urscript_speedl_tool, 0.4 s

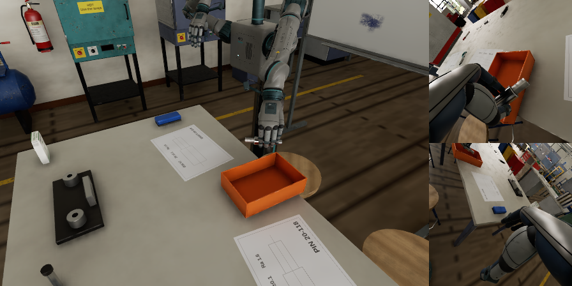R -69 350 1355, 0 100 0, -33 0 -94, 93, tips 15 -10 122, 21 103 119, 4 105 123, -13 105 119, -28 102 98. L 153 495 689, 2 100 4, 18 -4 98, 21, tips 15 -27 122, 22 -63 123, 5 -63 123, -13 -63 119, -28 -59 108. Camera 1492, -1 59 81, 100 2 0

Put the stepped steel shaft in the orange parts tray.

speedl(in_tool([0.000, 0.000, 0.000, 0.00, 0.00, 0.00]), a=5) # right
rq_move(0) # right
set_thumb([0.000, 0.000, 0.000]) # right
set_index([0.000, 0.000, 0.000]) # right
set_middle([0.000, 0.000, 0.000]) # right
set_ring([0.000, 0.000, 0.000]) # right
set_little([0.000, 0.000, 0.000]) # right
speedl(in_tool([-0.021, -0.190, 0.020, 0.05, 0.06, -0.08]), a=5) # left
rq_move(239) # left
set_thumb([0.000, 0.000, 0.000]) # left
set_index([0.000, 0.000, 0.000]) # left
set_middle([0.000, 0.000, 0.000]) # left
set_ring([0.000, 0.000, 0.000]) # left
set_little([0.000, 0.000, 0.000]) # left
